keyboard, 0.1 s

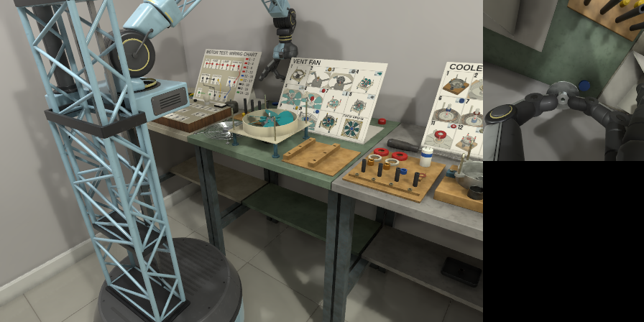R 192 379 1615, 2 100 5, -93 0 38, 14, tips 0 -21 157, 30 122 159, 0 17 160, -30 124 158. Camera 1322, -4 45 89, 100 8 0

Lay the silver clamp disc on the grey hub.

> d1 r21 x14
